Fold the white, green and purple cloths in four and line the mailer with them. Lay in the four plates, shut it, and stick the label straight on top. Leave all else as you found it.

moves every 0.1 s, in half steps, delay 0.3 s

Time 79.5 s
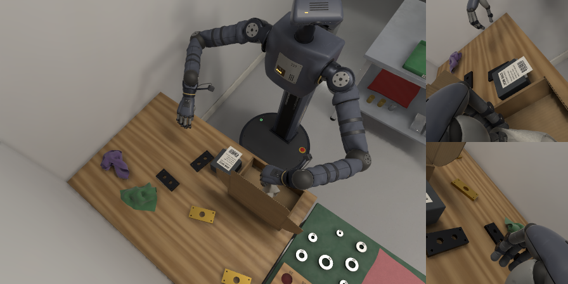C564 R455804426496599483478483404035t515522624i521572625m504572625r487572622l472575609e464778535 L545786349498600501586503449000t513460624i521449626m503448626r487453622l473451610e632769360

L490476515500482503500
L487486518500482503500
L483492523503482503500
L477494528503480503500
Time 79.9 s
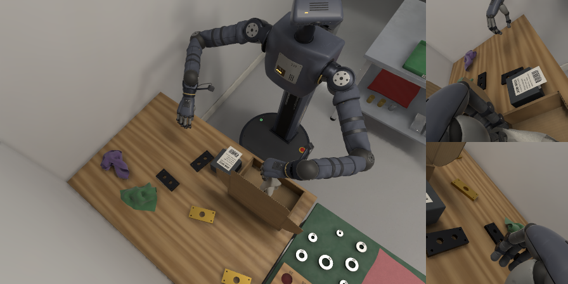C564 R455803426496599483478483404035t515522624i521572625m504572625r487572622l472574609e464778535 L543776351495600502591505460000t513460624i521449626m503448626r487453622l473451610e632766359

L470494535500480503500
L466492540500478503500
L463492544500476503500
L460494547499476504500
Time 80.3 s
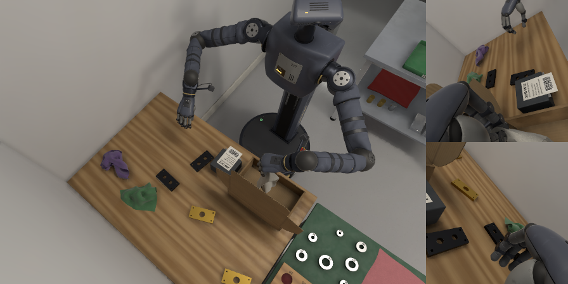C564 R455803426496599483478483404035t515522624i521572625m504572625r487572622l472574609e464778535 L539775357493600503596507474000t513460624i521449626m503448626r487453622l473451610e632767359

L456496549499474504500
L452498554500472503500
L447498557500472503500
L444498560500472503500
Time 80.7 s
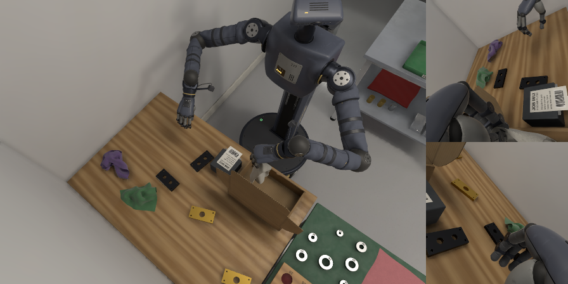C564 R455803426496599483478483404035t515522624i521572625m504572625r487572622l472574609e464778535 L531773366491600501599510491000t513460624i521449626m503448626r487453622l473451610e626768359

L441498563500470503500
L440498565499468504500
L439498566499468504500
L441498563500470503500
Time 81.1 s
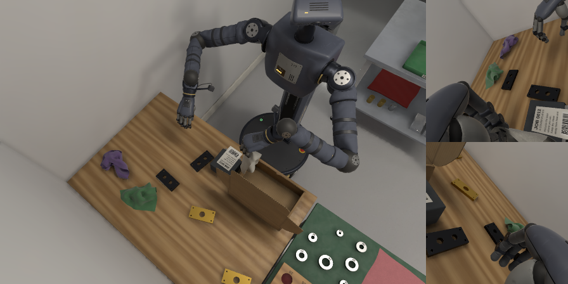C564 R455804426496599483478483404035t515522624i521572625m504572625r487572622l472574609e464778535 L519773379489599499599511512000t513460624i521449626m503448626r487453622l473451610e612768359

L456498549499478502500
L471498531499486502500
L488498514
L499500504500498500500
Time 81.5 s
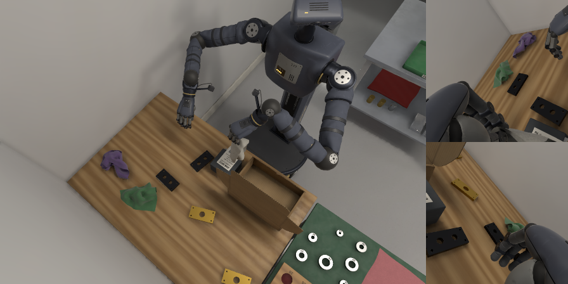C564 R455804426496599483478483404035t515522624i521572625m504572625r487572622l472574609e464778535 L507772392487599496593514534000t513460624i521449626m503448626r487453622l473451610e592767363

hold
hold
hold
B500500498
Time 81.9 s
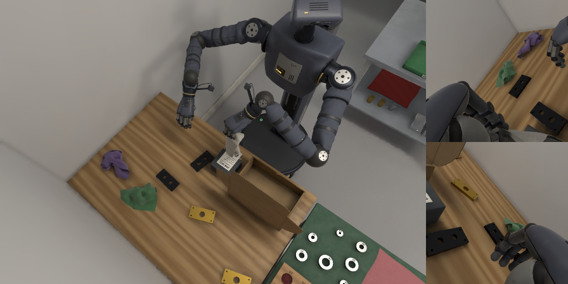C564 R455803426496599483478483404035t515522624i521572625m504572625r487572622l472574609e464778535 L504772395487599495591514538000t513460624i521449626m503448626r487453622l473451610e589767364

L501500498 B500500488
B500500471
R497500503 L497500503 B500500453
B500500442
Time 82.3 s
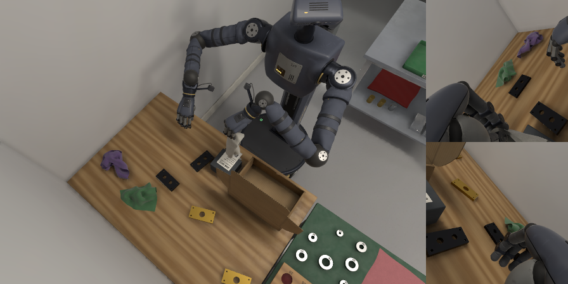C564 R455804426496599483478483404035t515522624i521572625m504572625r487572622l472575609e464778537 L504772396487599495592514537000t513460624i521449626m503448626r487453622l473451610e588767364

R498500506 B500500439
B500500444
B500500455
B500500472
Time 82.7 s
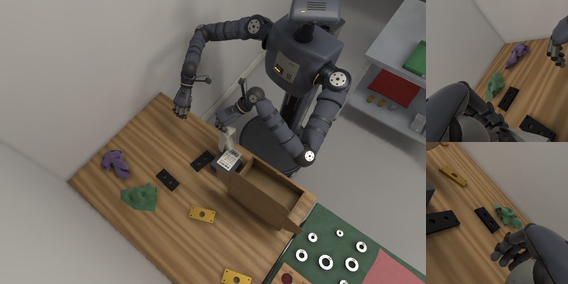C564 R447804446493599484464483408035t515522624i521572625m504572625r487572622l472574609e473777556 L491772409486599497596514524000t513460624i521449626m503448626r487453622l473451610e568767366

R501500496
R501500496 L501500496
hold
hold
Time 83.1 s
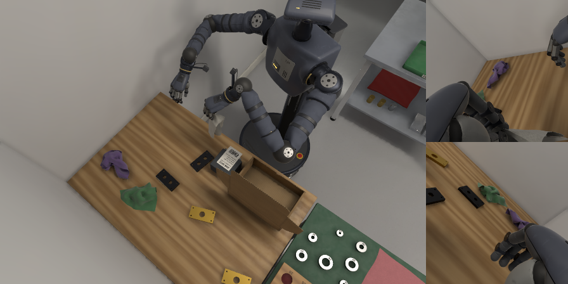C564 R443803464492598485454483413035t515522624i521572625m504572625r487572622l472574609e480777567 L483772421486599498598514513000t513460624i521449626m503448626r487453622l473451610e557767368

hold
hold
hold
hold
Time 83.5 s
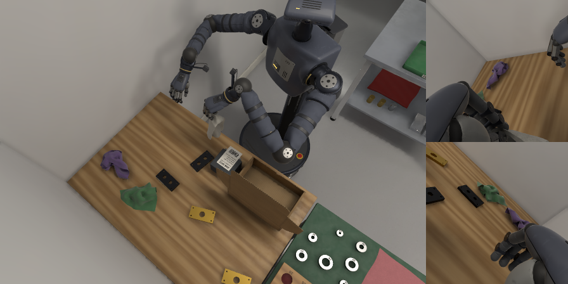C564 R443804462492599485454483413035t515522624i521572625m504572625r487572622l472574609e480778566 L483772420486599498598514513000t513460624i521449626m503448626r487453622l473451610e557767368

hold
hold
hold
R497500503500502500500 L494502508500494500500
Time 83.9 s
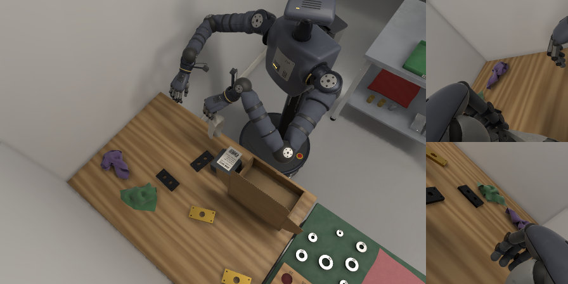C564 R443804462492599485454483413035t515522624i521572625m504572625r487572622l472574609e480778566 L483772420486599498598514513000t513460624i521449626m503448626r487453622l473451610e557767368

R493500505 L486506514500488500500
R485500508500506500500 L474512528500480500500
R477500512500508500500 L465522538500472500500
R473502514500508500500 L462528542500468500500e449492546
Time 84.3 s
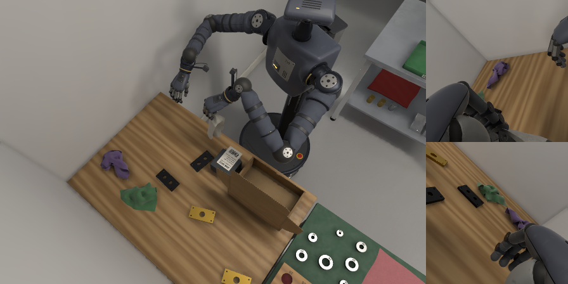C564 R443803463491599485454483413035t515522624i521572625m504572625r487572622l472574609e480777566 L482773421486599498598514516000t513460624i521449626m503448626r487453622l473451610e555767370

R471500515500508500500 L465532536500468500500e455478538
R473500514500506500500 L472536526499472502500e466476528
R473498511 L482542519500476500500e476484522
R471502510 L488548514501480498500e483488517
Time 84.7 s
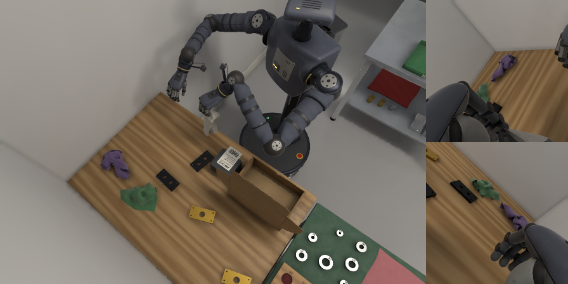C564 R438804465491599486449483416035t515522624i521572625m504572625r487572622l472574609e480777567 L475778429487599495592514535000t513460624i521449626m503448626r487453622l473451610e545765379

R471506510 L491554511501484496500e488490511
R471510510 L492560506502486494500e491508514
R472510508 L493560505504488495500e496522515
R479508506 L497548503503492497500e501522508
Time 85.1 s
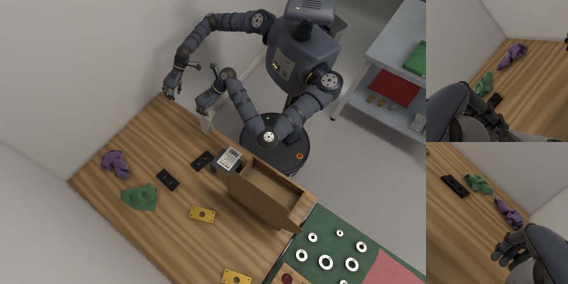C564 R432804468491599486448483417035t515522624i521572625m504572625r487572622l472574609e480776567 L471788433489599493585513551000t513460624i521449626m503448626r487453622l473451610e541762383

R489506504 L500530500501496498500e502514504
R496502502 L500514500e502508501
Le502506501
hold
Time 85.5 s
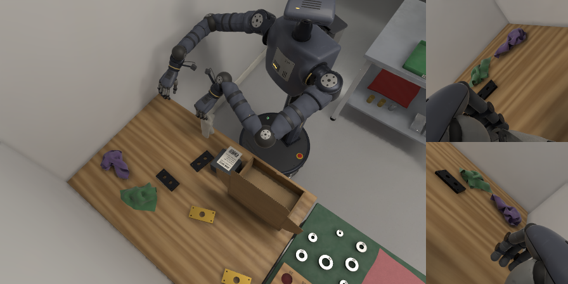C564 R426806470491599486448483417035t515522624i521572625m504572625r487572622l472574609e480776567 L470799434493600494581509557000t513460624i521449626m503448626r487453622l473451610e540766385

hold
hold
L497502497501500498500
L494508495
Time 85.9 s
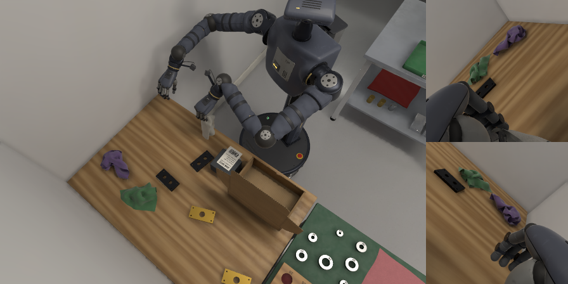C564 R426806470491599486448483417035t515522624i521572625m504572625r487572622l472574609e480776567 L470800434493600495581509558000t513460624i521449626m503448626r487453622l473451610e540767385

L491516492501498498500
L486524488503498497500
L482528487504498495500
L482528487503498497500
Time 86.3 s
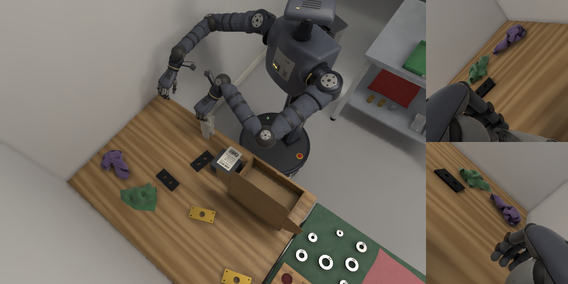C564 R426806470491599486448483417035t515522624i521572625m504572625r487572622l472574609e480776567 L469801433494600495581508558000t513460624i521449626m503448626r487453622l473451610e540768385

L482528487503498497500
L480526486503498497500
L480526486503498497500
L480528486
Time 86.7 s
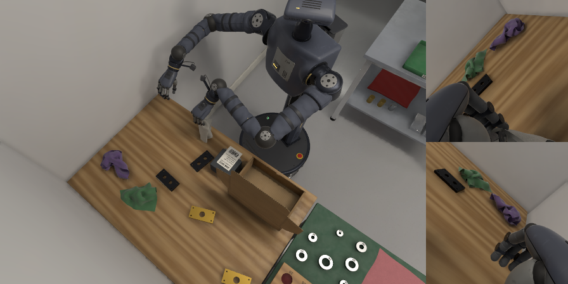C564 R426806470491599486448483417035t515522624i521572625m504572625r487572622l472575609e480776567 L465807430497600497580504559000t513460624i521449626m503448626r487453622l473451610e541770386

L480530486501498498500
L479528485501498498500
L479526485501500498500
L480526486
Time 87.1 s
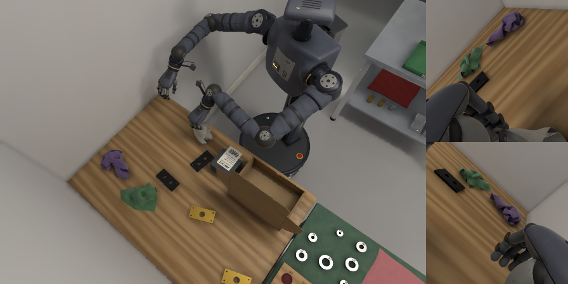C564 R426806470491599486448483417035t515522624i521572625m504572625r487572622l472574609e480776567 L461813427499600499580502560000t513460624i521449626m503448626r487453622l473451610e541772388

L482528485e497502503
L482528485
R500500500 L482526485
L482526487
